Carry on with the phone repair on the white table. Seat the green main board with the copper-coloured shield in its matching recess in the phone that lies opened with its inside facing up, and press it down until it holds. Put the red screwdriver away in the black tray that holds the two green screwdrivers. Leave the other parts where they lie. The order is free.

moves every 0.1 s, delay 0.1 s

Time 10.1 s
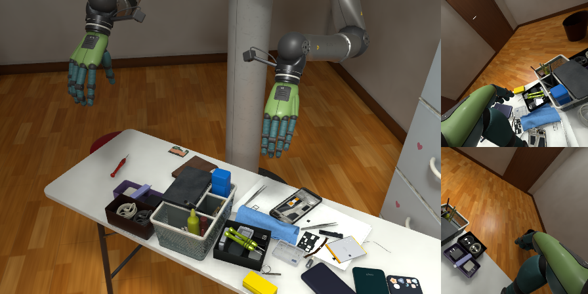C536 R428618473500600499472500404096t515488623i521606624m504606625r487607622l472604602e423596578 L534639453500600500529500596096t515512623i521394624m504394625r487393622l472396602e600608535

hold
Lm500502500
Li498500500m500519499r500511501l500502501
Li496500500m500544485r500542494l502524507
Li495500500m502554462r502563467l506554496
Lm502540457r503550448l507560468
Li498500500m502517470l505537455
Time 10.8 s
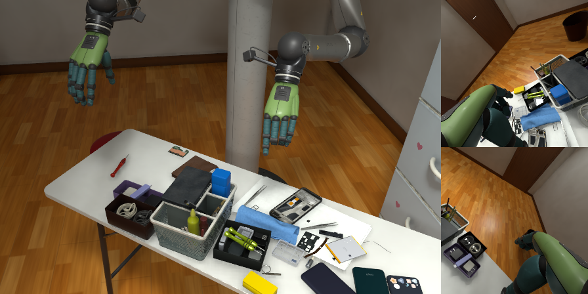C536 R428618473500600499472500404096t515488623i521606624m504606625r487607622l472604602e423596578 L534639453500600500529500596076t515512623i517395624m505448598r489451601l476439605e600608535

Ll501510465
Lm500501494l500500486
Li500501500m500500495r500499495l500499495
L498501502t500494501i500506501l500499497
L494503507500501500500t500489501i500511501
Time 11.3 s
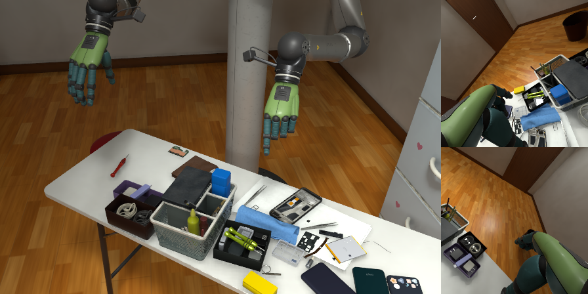C536 R428618473500600499472500404096t515488623i521606624m504606625r487607622l472604602e423596578 L534639453500600500529500596071t515512623i515396624m506457575r490460568l478461561e600608535

L487506513500502500500t500488501i500514498
L481509519500502500500t500489499i500514492
L475513526500503500500t500489493i500514484
L470516532499504500500t500487485i500511486
L468516535499504500500t500490484i500503492
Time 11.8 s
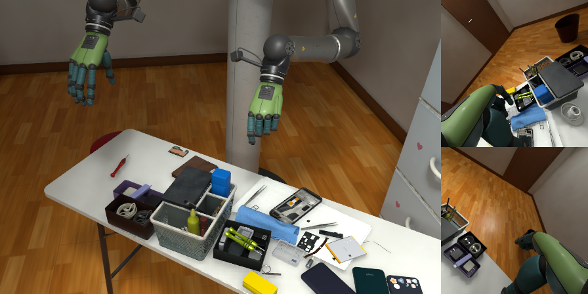C536 R428618473500600499472500404096t515488623i521606624m504606625r487607622l472604602e423596578 L524644463500600500533500594039t515492620i516420613m506457574r490460566l478461560e597611540

L467517536500504501500t500494490i500503497
L466517536500505501500t500496495i500502499
L466517536499505500500t500498499i500500499
L466517536499504500500t501496499i501504499r500500499l501500499e490503509
L466517536500504500500t500499500i500501500r499500500l501500500e494501499
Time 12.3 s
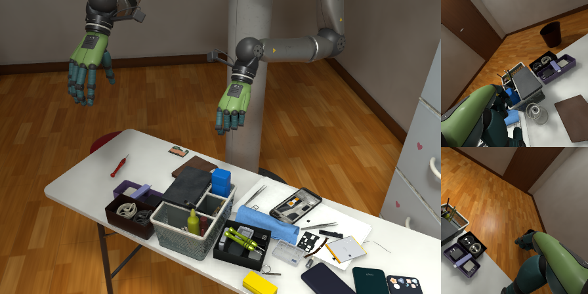C536 R428618473500600499472500404096t515488623i521606624m504606625r487607622l472604602e423596578 L506653483499600499541501591027t516482607i516424607m506457574r490460566l478461560e588615551

L466517535500505500500t500497499i500503500r500500499e493500494
L466517536500505501500t500501500i500499501r500500501e492500492
L468520534500505501500e489500495
L470523532499506501500i500499500e485502504
L472527530499505500500e482503510
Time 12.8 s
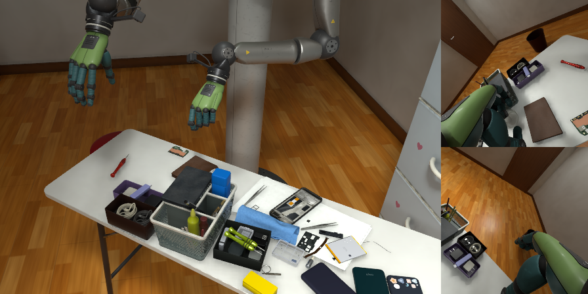C536 R428618473500600500472500404096t515488623i521606624m504606625r487607622l472604602e423596578 L487663502499600498549502587025t516481607i517425608m506457574r490460566l479461560e584616549

L475530527500503500500
L478533523500503501500
L481536521500503501500
L485537517500502500500
L487537515500502500500
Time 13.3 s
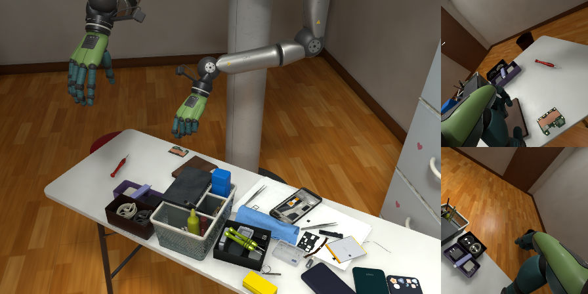C536 R428618473500600499472500404096t515488623i521606624m504606625r487607622l472604602e423596578 L475681516499600497554503584026t516482607i516425607m506457574r490460567l479461560e573617555

L491531511500502501500
L494524507500502501500
L496515504
hold
hold
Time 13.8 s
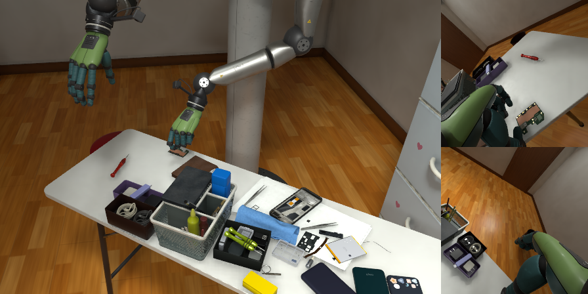C536 R428618473500600499472500404096t515488623i521606624m504606625r487607622l472604602e423596578 L471695520498600497557503582026t516482607i516425607m506457574r490460567l479461560e565617558

hold
L500501500e500500496
L498506502e497499491
L496511503e493498488
L495515503e489497488
L495516503500499500500e488497489
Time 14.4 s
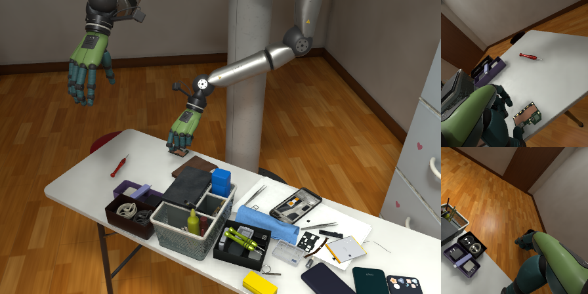C536 R428618473500600499472500404096t515488623i521606624m504606625r487607622l472604602e423596578 L470697521498600497557503582026t516482607i516425607m506457574r490460567l479461560e563616555

L497513502e490497491
L499509500e494498493
L500505499
hold
Lt500499500
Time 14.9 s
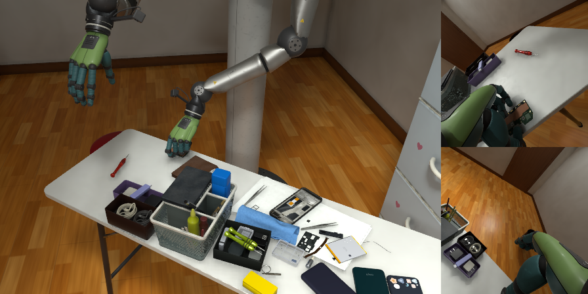C536 R428618473500600499472500404096t515488623i521606624m504606625r487607622l472604602e423596578 L469703521498600497556504583026t516482606i516425607m506457574r490460567l479461560e559615551

hold
Lt501497500i500503500
L500501500t501495500i500505500
Le500499495
L500501500i501505500
Li500505500
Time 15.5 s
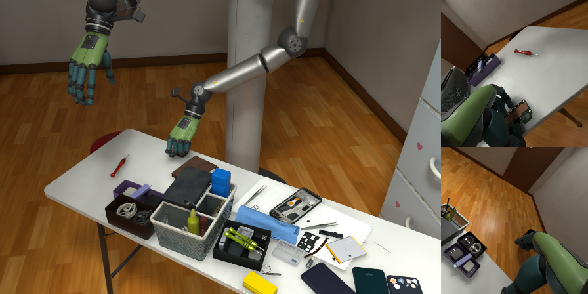C536 R428618473500600499472500404096t515488623i521606624m504606625r487607622l472604602e423596578 L469703521498600497556504583019t517477606i517430607m506457574r490460567l479461560e559615550

Lt500498500i500505500
Lt501497500i501505500
Lt500499500i500501499r500500499
Lt500497499i501504498m500500498r500500498l500500498
Lt500494498i501507497m500500497r500500497
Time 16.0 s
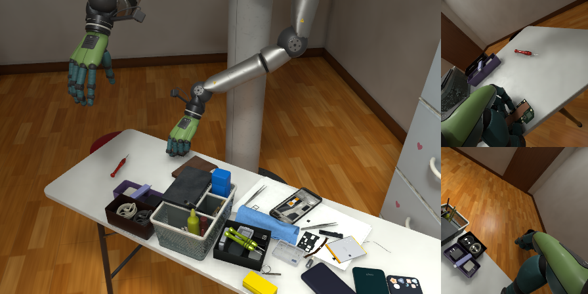C536 R428618473500600499472500404096t515488623i521606624m504606625r487607622l472604602e423596578 L469703521498600497556503583016t517476606i517433608m506457574r490460566l479461560e559615549

Li501507497m500500497r500500497l501500497
Lm500500497r500500497
Lm500500497r500500497l501500498
Lm500500497r500500497l500500498
Lm500500497r500500497l500500498
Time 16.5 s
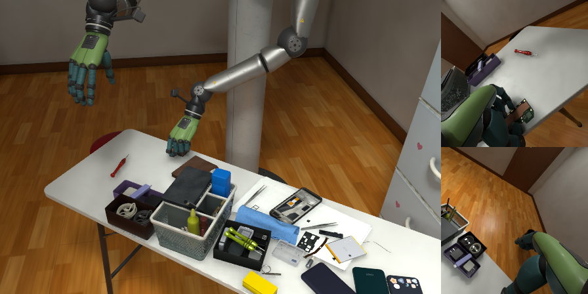C536 R428618473500600499472500404096t515488623i521606624m504606625r487607622l472604602e423596578 L469703521498600497556503583016t517475606i517432608m506457569r490460562l479460556e559615549

hold
Lm500500497r500499497l500499498
hold
hold
Lm500499498r500499499l500499498
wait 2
L500497499t500496498i501507497m500499499r499499499
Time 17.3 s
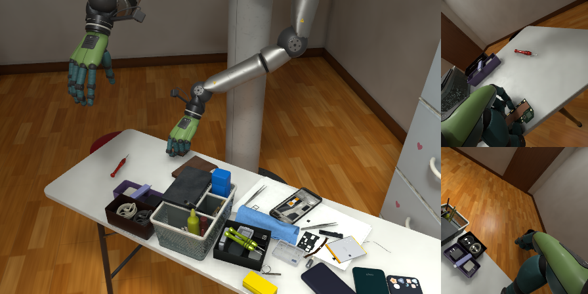C536 R428618473500600499472500404096t515488623i521606624m504606625r487607622l472604602e423596578 L469703522498600497556503583016t517475606i517432608m506456563r490459557l478459551e559615549

L500491499t500497498i501506497e506500492
L500486500t500497498r499499499e508499487
L500484500t500498499i501505498r500499499e509499490
L500490501
L500496500m500500501r500499500
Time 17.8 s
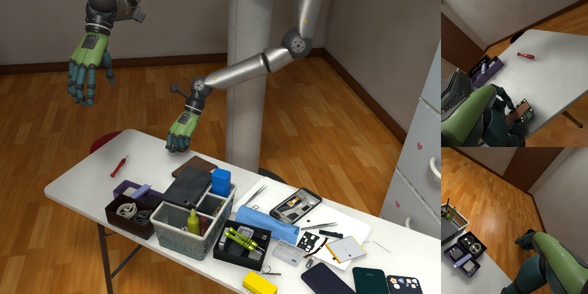C536 R428618473500600499472500404096t515488623i521606624m504606625r487607622l472604602e423596578 L469698521498600497556504583017t517475607i517432608m506455562r490458556l478458551e562614546

hold
hold
L503495498l500500501
L506488495
L512483492
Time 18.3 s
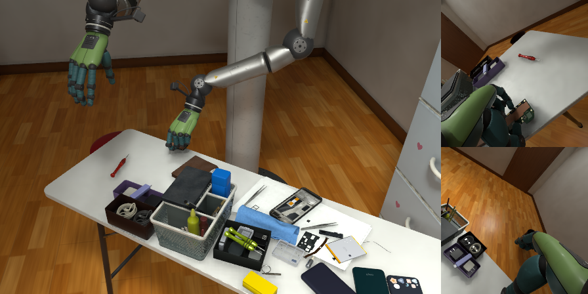C536 R428618473500600499472500404096t515488623i521606624m504606625r487607622l472604602e423596578 L469696521498600497556504583017t517475607i517433608m506455563r490457556l478458551e563614545

L518479489500501500500
L528480483500502500500
L535482477500503500500e541494479
L540487474501504500500m500501501r500501501e544489476
L543492472501506500500e545486476
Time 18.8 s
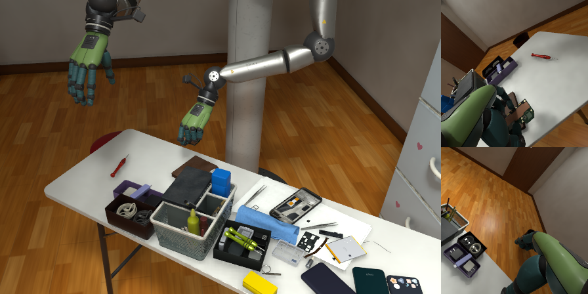C536 R428618473500600499472500404096t515488623i521606624m504606625r487607622l472604602e423596578 L482686513498600497558504581017t517475607i517433608m506455563r490457556l478458552e580613538

L545496471500506500500e544483478
L545499471500506500500l501500500e541481480
L546500472501506500500e539479481
L546500472501505500500e537477482
L545500473500505500500e534475484
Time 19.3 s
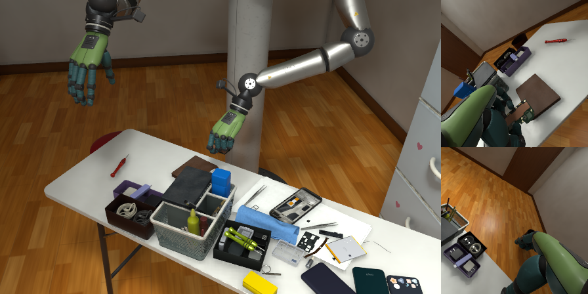C536 R428618473500600499472500404096t515488623i521606624m504606625r487607622l472604602e423596578 L507683498498600498567503574016t517475607i517433608m506456564r490458557l478458552e603604527

L546500473500506500500
L546500473501506500500
L547501474501505500500
L547500474500505500500
L547500475500506500500
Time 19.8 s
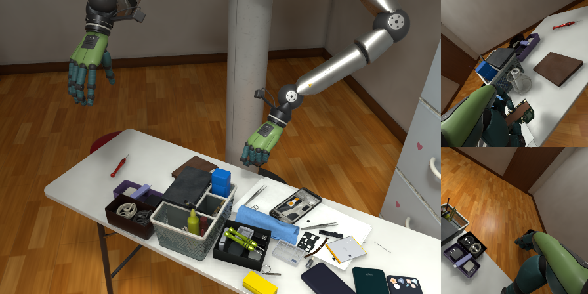C536 R428618473500600499472500404096t515488623i521606624m504606625r487607622l472604602e423596578 L532684483497600499574502567016t517475607i517433608m506456564r490458557l478458552e620589519

L546501475501506500500
L544504476501506499500
L540508478500505500500
L536511480500503500500
L531515483
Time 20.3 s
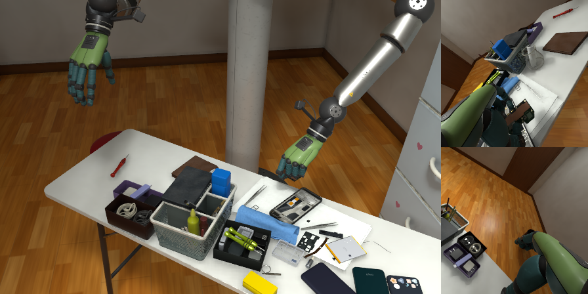C536 R428618473500600499472500404096t515488623i521606624m504606625r487607622l472604602e423596578 L557685470498600500581502559016t517475607i517433608m506456564r490458557l478458552e628576511

L523518487
L516517492
L510514495
L504508498
hold
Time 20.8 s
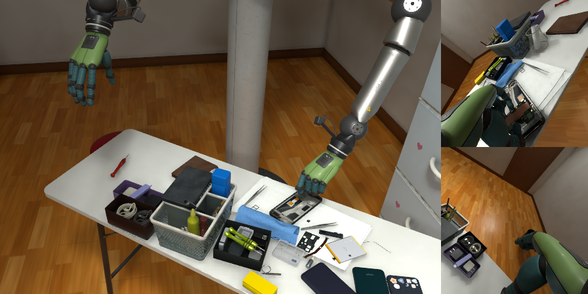C536 R428618473500600499472500404096t515488623i521606624m504606625r487607622l472604602e423596578 L569694463498600500582502558016t517475607i517433608m506456564r490458557l478458552e624577508

hold
hold
L500506501
L500511501501500500500
L499512501
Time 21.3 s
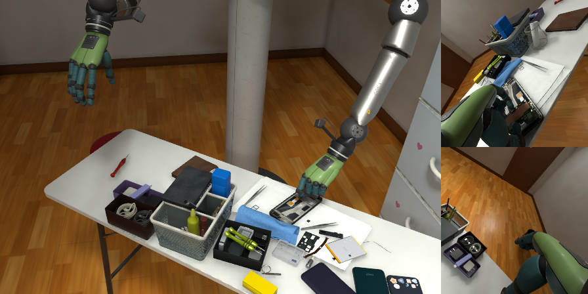C536 R428618473500600499472500404096t515488623i521606624m504606625r487607622l472604602e423596578 L569696464498600500582501558016t517475607i517433608m506456564r490458557l478458552e623578509

L500510500501499500500
L500509501
L500505500
L500502500
hold
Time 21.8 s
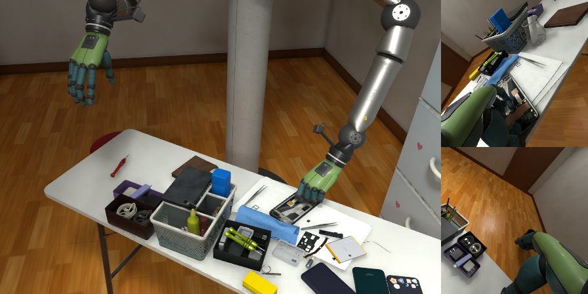C536 R428618473500600499472500404096t515488623i521606624m504606625r487607622l472604602e423596578 L569701464498600502581501559016t517475607i517433608m506456564r490458557l478458552e619581509

hold
Lt500499499i500503499
Li500501500
Lt500501500i500499500
Lt500502500
Li500498500
Li500498500m500500502r500501502l500501501
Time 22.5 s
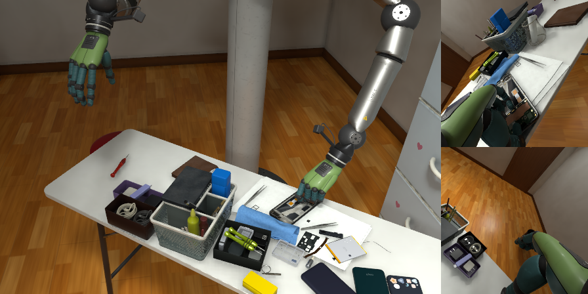C536 R428618473500600499472500404096t515488623i521606624m504606625r487607622l472604602e423596578 L569701464498600502581501559017t517476607i517432608m506456564r490458557l478458552e619581509

Li500498500
hold
Ll500500501
L500498500
L500495500
L499494500m500501502r500500502l501500501
L499494500m500501505r500501504l501501503
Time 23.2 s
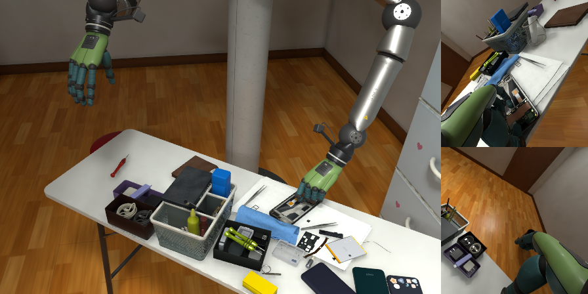C536 R428618473500600499472500404096t515488623i521606624m504606625r487607622l472604602e423596578 L569700464498600502581501559020t517477607i517430608m506456566r490459559l478459554e620581509

Lt500499500m500500506r500501505
L501499500m500500505l501502503
Lm500500503r500500502l500501502
Lm500500502r500500502l500500502
Lt500498500i500503500l500500502
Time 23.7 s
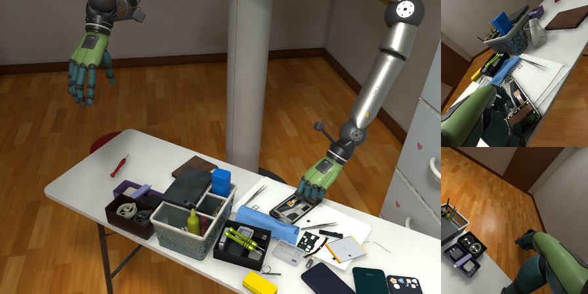C536 R428618473500600499472500404096t515488623i521606624m504606625r487607622l472604602e423596578 L569698464498600502581501559018t517476607i517430608m506457574r490460565l479461558e621579508

L499502502t501492500i500505500
L498503503t501496500i501505500l500500501
Lt501497500i501505500
Li501505500
L500500500t500499500i500504500
Lt500498500
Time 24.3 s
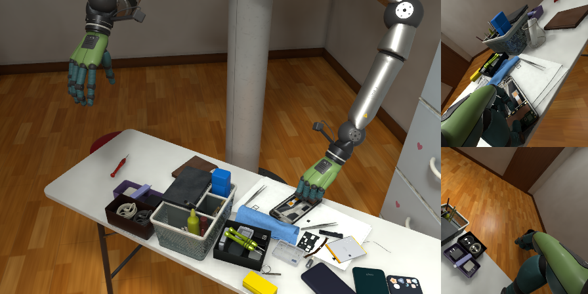C536 R428618473500600499472500404096t515488623i521606624m504606625r487607622l472604602e423596578 L568699464498600502581501559009t518471607i518437608m506456574r490460566l478461560e621580509

L500502500t500496500
L500504500t500499499i500502499
L500504501t500497498i501505498m500500498r500500498l501499498
L500504501t500501500i500501500m500500501r500499500l501500500
L500504500t500498499i500502499m500500499r500500499l500500499
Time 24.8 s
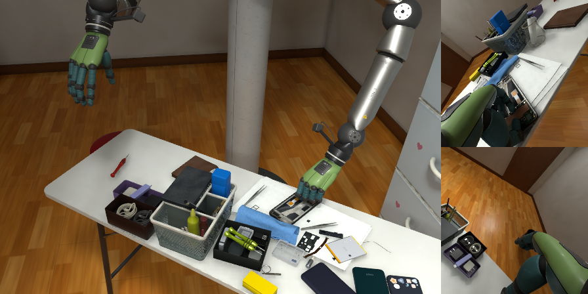C536 R428618473500600499472500404096t515488623i521606624m504606625r487607622l472604602e423596578 L568700465498600502581501559004t518468606i518440607m506457573r490460566l479461559e620581509

L499504500t500500501i500498501m500500501r500500501l500500501
L500503500i500498501
L500501500
L500497500i499497501
L500492500
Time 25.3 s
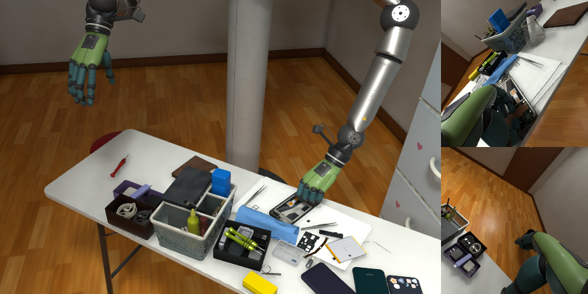C536 R428618473500600499472500404096t515488623i521606624m504606625r487607622l472604602e423596578 L568701465498600502581501559003t518467606i519441607m506457574r490460566l479461559e619582509

L501487498
L503484496i500501500
L503484495
L503487496
L502493497
